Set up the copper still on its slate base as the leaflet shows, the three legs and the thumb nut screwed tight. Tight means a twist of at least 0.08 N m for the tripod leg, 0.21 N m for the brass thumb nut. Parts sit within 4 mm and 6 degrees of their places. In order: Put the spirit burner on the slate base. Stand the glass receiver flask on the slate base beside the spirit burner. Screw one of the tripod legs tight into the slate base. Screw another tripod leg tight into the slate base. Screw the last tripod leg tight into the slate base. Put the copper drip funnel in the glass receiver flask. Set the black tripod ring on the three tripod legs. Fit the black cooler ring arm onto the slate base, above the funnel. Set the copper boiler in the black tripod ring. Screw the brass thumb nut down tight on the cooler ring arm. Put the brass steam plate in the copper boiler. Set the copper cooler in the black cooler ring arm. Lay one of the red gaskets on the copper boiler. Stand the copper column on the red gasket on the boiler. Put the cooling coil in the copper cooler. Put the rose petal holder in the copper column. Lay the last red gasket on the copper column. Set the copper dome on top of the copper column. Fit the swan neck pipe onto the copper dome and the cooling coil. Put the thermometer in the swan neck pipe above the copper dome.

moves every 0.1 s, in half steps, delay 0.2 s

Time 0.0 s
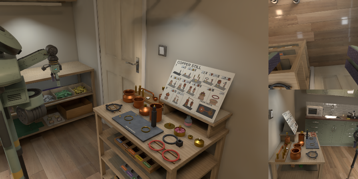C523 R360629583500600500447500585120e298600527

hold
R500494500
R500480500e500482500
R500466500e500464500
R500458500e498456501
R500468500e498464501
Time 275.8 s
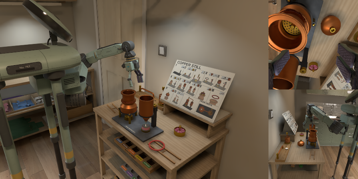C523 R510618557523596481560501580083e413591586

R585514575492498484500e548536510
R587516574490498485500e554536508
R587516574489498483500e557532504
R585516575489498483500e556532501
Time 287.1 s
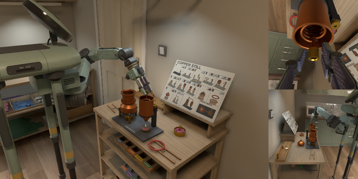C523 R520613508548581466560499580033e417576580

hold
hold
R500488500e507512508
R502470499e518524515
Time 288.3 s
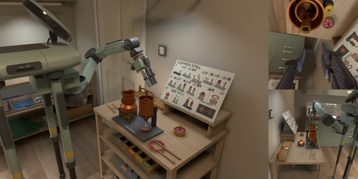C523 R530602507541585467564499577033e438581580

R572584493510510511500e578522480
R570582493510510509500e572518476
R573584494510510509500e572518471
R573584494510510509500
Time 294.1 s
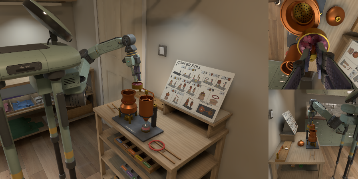C523 R499605542520597486561499580012e410581582

R475540501
R489532500
R498516501
R500506500
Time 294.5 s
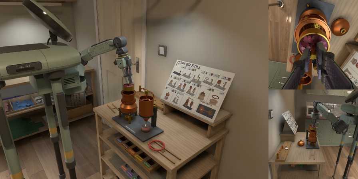C523 R493611543520597485560500580012e404587584

hold
hold
R500504500
R500508500
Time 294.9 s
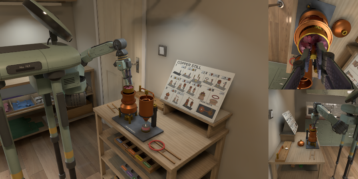C523 R492613543519597486560500580012e403588584

R500510500e495500498
R500514500
R500522500
R500530500
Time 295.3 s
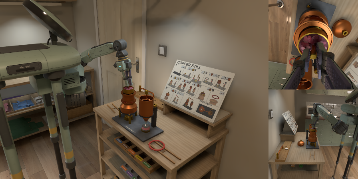C523 R492615543519597485560500580012e403588584

R500538500
R500542500
R500536500e492512503
R500524500
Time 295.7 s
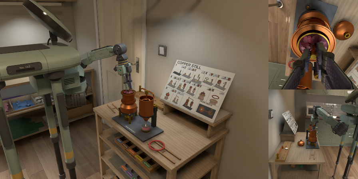C523 R493623543519597485560500580012e402593585

hold
hold
R500500500
hold
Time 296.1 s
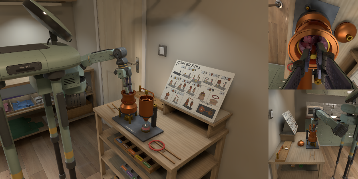C523 R493626543519597485560500580012e401594585

hold
R500502500
R500504500
R500506500
R500508500
R500508500
R498506501
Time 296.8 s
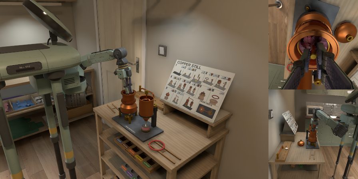C523 R493627543519597485560500580012e401594585

R500498500
hold
hold
hold
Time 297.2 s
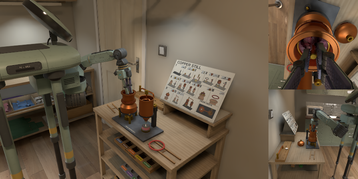C523 R493627543519597485560500580012e401594585

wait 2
R500498500500500500515
R497498499500500500512
hold
R500500500
hold
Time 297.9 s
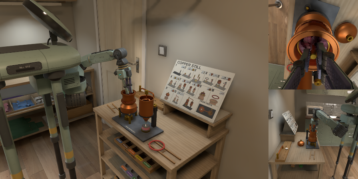C523 R492627543519597486560500580012e401594585

hold
hold
hold
hold
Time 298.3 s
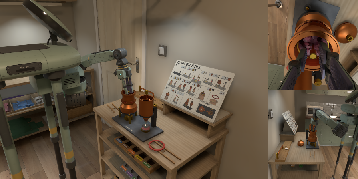C523 R492627543519597485560500580024e401594585

hold
R500488500
R500472500
R497452499
R493442494e503470490
R479452482e490474489
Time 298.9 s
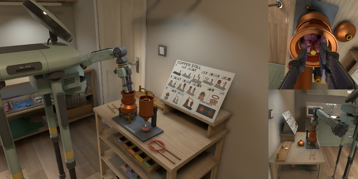C523 R492620542520597485560500580024e402592585

R464472473e479486491
R464490473e478496493
R473498480
R487502488
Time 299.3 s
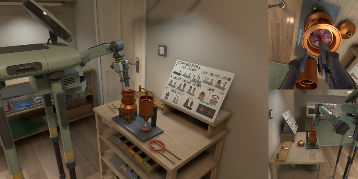C523 R486615537520597486560500580024e398588583

hold
R500500500
hold
hold
